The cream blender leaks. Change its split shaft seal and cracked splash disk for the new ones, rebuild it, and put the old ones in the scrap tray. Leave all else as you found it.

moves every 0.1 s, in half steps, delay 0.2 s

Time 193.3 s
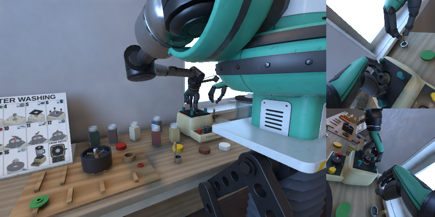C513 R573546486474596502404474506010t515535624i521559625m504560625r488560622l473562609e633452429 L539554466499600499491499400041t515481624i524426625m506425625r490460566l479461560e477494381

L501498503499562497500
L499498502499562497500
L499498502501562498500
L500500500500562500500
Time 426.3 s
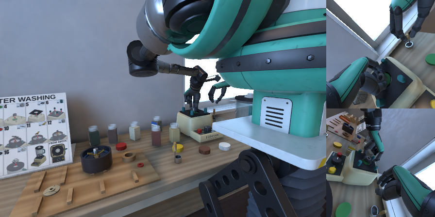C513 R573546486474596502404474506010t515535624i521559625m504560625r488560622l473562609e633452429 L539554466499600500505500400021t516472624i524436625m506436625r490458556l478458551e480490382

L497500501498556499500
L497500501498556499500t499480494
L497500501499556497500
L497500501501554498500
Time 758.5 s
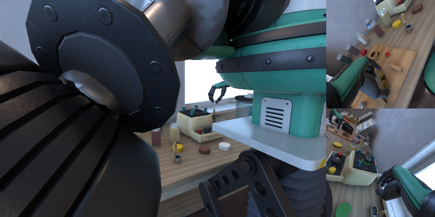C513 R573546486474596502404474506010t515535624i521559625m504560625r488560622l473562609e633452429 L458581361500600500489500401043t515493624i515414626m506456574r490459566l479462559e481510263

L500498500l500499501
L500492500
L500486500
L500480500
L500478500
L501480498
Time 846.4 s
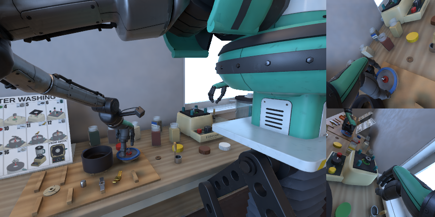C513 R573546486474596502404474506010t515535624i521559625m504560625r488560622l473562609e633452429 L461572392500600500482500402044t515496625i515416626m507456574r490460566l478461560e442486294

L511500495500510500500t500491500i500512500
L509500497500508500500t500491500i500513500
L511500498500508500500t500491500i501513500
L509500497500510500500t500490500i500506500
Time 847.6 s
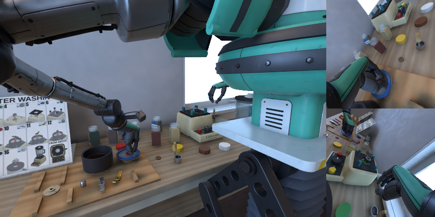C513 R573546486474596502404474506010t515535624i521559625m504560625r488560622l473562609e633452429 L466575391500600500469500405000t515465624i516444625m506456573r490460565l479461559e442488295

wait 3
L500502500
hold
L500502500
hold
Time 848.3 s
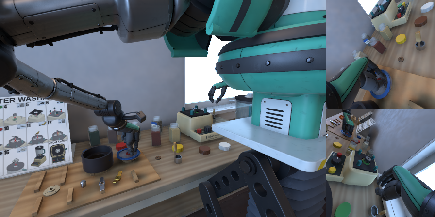C513 R573546486474596502404474506010t515535624i521559625m504560625r488560622l473562609e633452429 L466575391500600500469500405001t515465625i516442626m506456574r490460566l479461560e442489295

L500502500
L501502498
L501502498
L498502499
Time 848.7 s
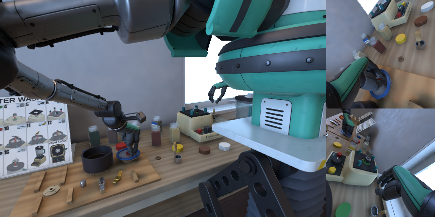C513 R573546486474596502404474506010t515535624i521559625m504560625r488560622l473562609e633452429 L466575391500600500469500405001t515465625i516442626m506456574r490460566l479461560e442489295

hold
L500500500
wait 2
Lt500500499
hold
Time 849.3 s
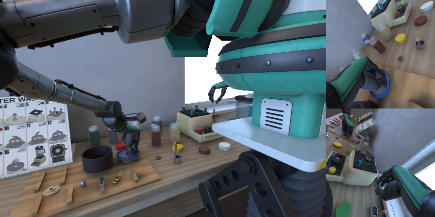C513 R573546486474596502404474506010t515535624i521559625m504560625r488560622l473562609e633452429 L466576390500600500469500405000t515464624i516442626m506456574r490460566l479461560e442489295

hold
L500498500
hold
L501498498
L504498498t500500501
hold
L504500498
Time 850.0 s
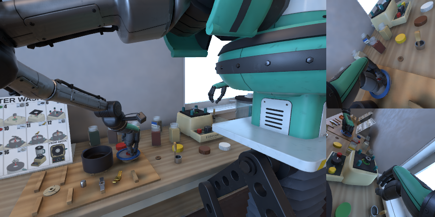C513 R573546486474596502404474506010t515535624i521559625m504560625r488560622l473562609e633452429 L466575390500600500469500405001t515465624i516442626m506456574r490460566l479461560e442489294

L503500499
L503500499
L503498499
hold
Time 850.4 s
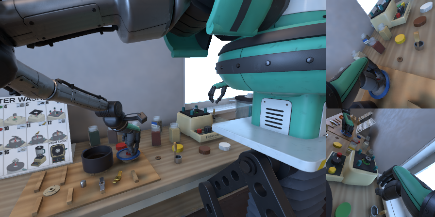C513 R573546486474596502404474506010t515535624i521559625m504560625r488560622l473562609e633452429 L467575390500600500469500405001t515464625i516442626m506456574r490460566l479461560e442489294

L503500499
hold
hold
hold
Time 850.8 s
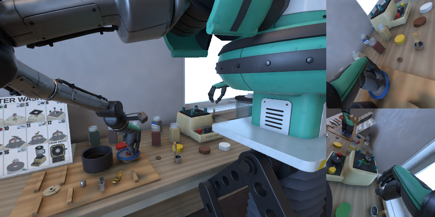C513 R573546486474596502404474506010t515535624i521559625m504560625r488560622l473562609e633452429 L467575390500600500469500405001t515464625i516442626m506456574r490460566l479461560e442489294

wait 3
L501500498
hold
L504500498
hold
L503500499
hold
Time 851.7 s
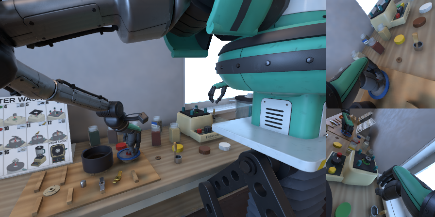C513 R573546486474596502404474506010t515535624i521559625m504560625r488560622l473562609e633452429 L468575390500600500469500405001t515464625i516442626m506456574r490460566l479461560e442489294

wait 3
L498496499
L498492499
L500490500
L500492500
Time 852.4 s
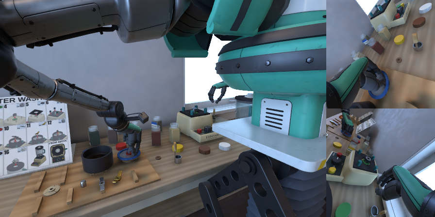C513 R573546486474596502404474506010t515535624i521559625m504560625r488560622l473562609e633452429 L468575390500600500470500405001t515464625i516442626m506456574r490460566l479461560e442488294

hold
hold
hold
L498494496500502500500t500505500i499495500
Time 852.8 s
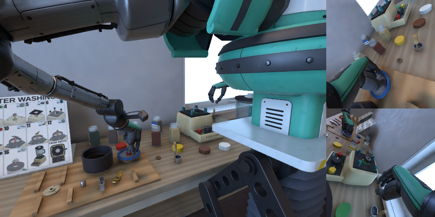C513 R573546486474596502404474506010t515535624i521559625m504560625r488560622l473562609e633452429 L467574390500600500469500405001t515464625i516442626m506456574r490460566l479461560e442487294

L496488492498504499500t500510500i499490500
L491484482498508499500
L488484472498512499500
L483490464498522499500
L480496462500528500500
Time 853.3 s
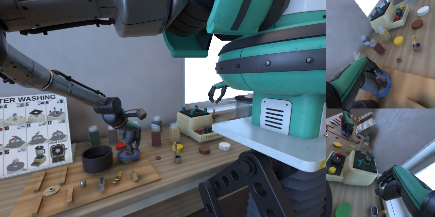C513 R573546486474596502404474506010t515535624i521559625m504560625r488560622l473562609e633452429 L466572387500600500466500406014t515473625i515433626m506456575r490460566l479461560e440478295

L475500456500532500500
L472502452500534500500
L474500450500534500500
L475500449500534500500
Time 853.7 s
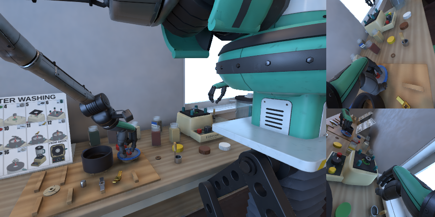C513 R573546486474596502404474506010t515535624i521559625m504560625r488560622l473562609e633452429 L462571379500600499448499414015t515474625i515432626m506456575r490460566l479461560e439467297

L473500447500534500500
L475502449499534497500
L475502451498534499500
L477502452500534500500
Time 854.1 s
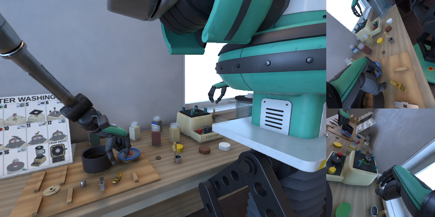C513 R573546486474596502404474506010t515535624i521559625m504560625r488560622l473562609e633452429 L456571367500600500428500431015t515474625i515432626m506456575r490460566l479461560e440463295

L479506454500530500500
L477514455500528500500
L476520461498522499500
L477522467498518499500
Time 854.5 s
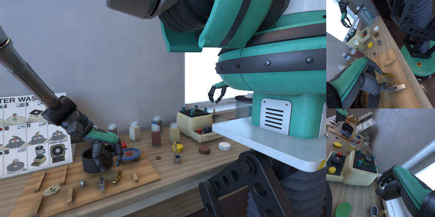C513 R573546486474596502404474506010t515535624i521559625m504560625r488560622l473562609e633452429 L452572359500600500416500446015t515474625i515432626m506456575r490460566l479461560e441462295

L483518476500512500500
L490512486499508502500
L497506493
hold
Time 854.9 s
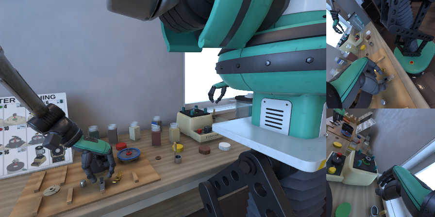C513 R573546486474596502404474506010t515535624i521559625m504560625r488560622l473562609e633452429 L448576353500600500410500456015t515474625i515432626m506456575r490460566l479461560e440465294

hold
hold
hold
L502500501500502500500
L502502501
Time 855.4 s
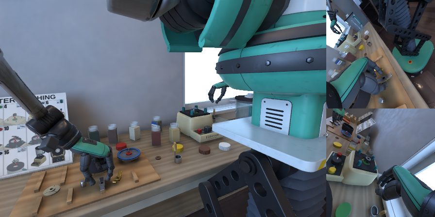C513 R573546486474596502404474506010t515535624i521559625m504560625r488560622l473562609e633452429 L447577352500600499410499457015t515474625i515432626m506456575r490460566l479461560e440465294

L502504501500504500500
L503504499
L504506501500504500500
L503508499
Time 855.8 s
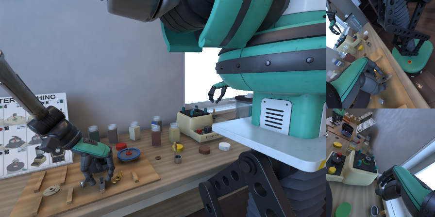C513 R573546486474596502404474506010t515535624i521559625m504560625r488560622l473562609e633452429 L448577352500600499409500459015t515474625i515432626m506456575r490460566l479461560e440466295

L500508500
L500508500
L502508501
hold
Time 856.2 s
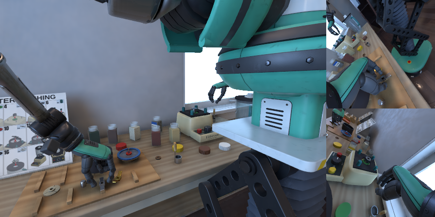C513 R573546486474596502404474506010t515535624i521559625m504560625r488560622l473562609e633452429 L448579353500600499408500460015t515474625i515432626m506456575r490460566l479461560e440468295

L500502500
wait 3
Lt500493500i500506500
L499498497
Lt500494500i501506500
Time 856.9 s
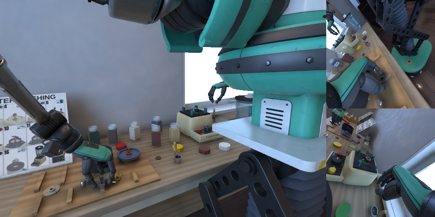C513 R573546486474596502404474506010t515535624i521559625m504560625r488560622l473562609e633452429 L448580353500600499408500460015t515474625i515432626m506456575r490460566l479461560e440469295

Lt500494500i501506500
Lt500495500i501506500
Lt500497499i500503499
Lt501493497i501507497m500500497r500500498l500500498
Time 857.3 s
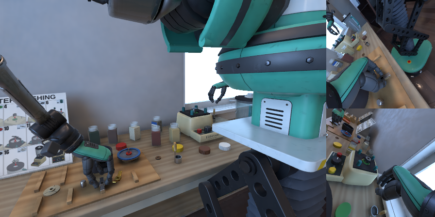C513 R573546486474596502404474506010t515535624i521559625m504560625r488560622l473562609e633452429 L448580352500600499408499460004t515467625i516439626m506456574r490460566l479461560e440468295

Lt501492497i501508497r500500497
Lt500490497i501509497m500500497r500500497l501500497
L500500500t500491498m500500497r500500497
Li501508498m500500497r500500497l501500497
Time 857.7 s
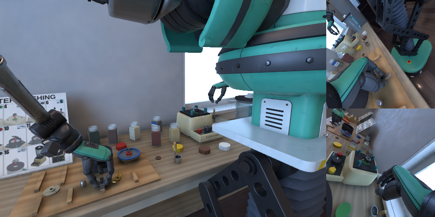C513 R573546486474596502404474506010t515535624i521559625m504560625r488560622l473562609e633452429 L448580352500600499408500460004t515466624i516440625m506456572r490460564l479461558e440468295

hold
Lm500500497r500500497l500500498
hold
Lm500500497r499499498l500499499
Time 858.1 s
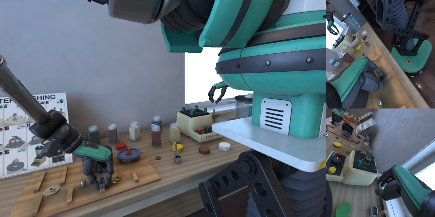C513 R573546486474596502404474506010t515535624i521559625m504560625r488560622l473562609e633452429 L448580352500600499408500460003t515466625i515440626m507456569r491460560l479461555e440468295

hold
hold
L500498500t501491498m500500499r500499499l500499499
L500496500
L500492500
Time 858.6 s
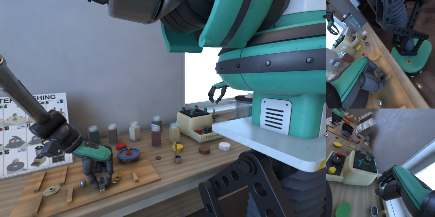C513 R573546486474596502404474506010t515535624i521559625m504560625r488560622l473562609e633452429 L448580352500600499408500460003t515466625i515440626m507456565r490459558l479460553e440468295

L500488500
L500484500
L501482498
L501480498
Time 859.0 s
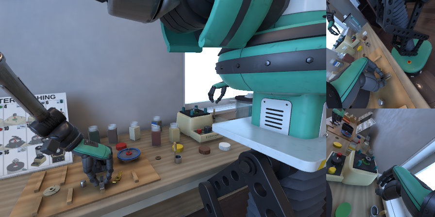C513 R573546486474596502404474506010t515535624i521559625m504560625r488560622l473562609e633452429 L448577352500600499408500460003t515466625i515440626m507456565r490458558l479459552e440466295

L502480501
L501482503
L499484502
L498488499
